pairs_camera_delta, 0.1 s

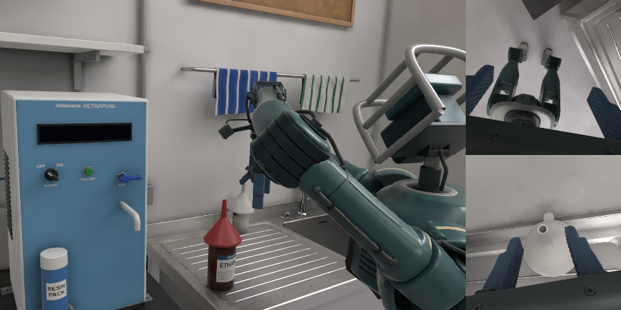R 61 103 1624, -51 50 70, 78 -7 62, 50. L 62 85 856, -5 98 18, 20 -17 97, 110. Camera 617, 5 -98 -18

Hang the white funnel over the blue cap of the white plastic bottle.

R: position x=+19 y=-19 z=-29 rotation rx=-0.1 ry=+0.0 rz=-0.1 | L: position x=+0 y=+0 z=+0
